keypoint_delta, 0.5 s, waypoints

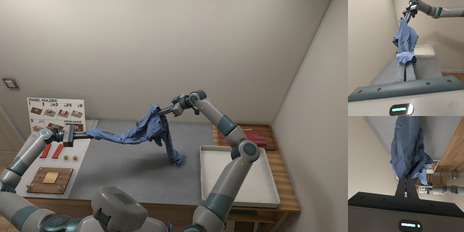R -58 878 916, -72 65 27, -35 0 -94, 6. L -436 1000 853, 96 17 22, 22 0 -98, 3. Base. Camera 1349, 1 70 71, 100 -2 0

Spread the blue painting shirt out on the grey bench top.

R502500499498500495502500506 L501499499499501505501501496 B500500500
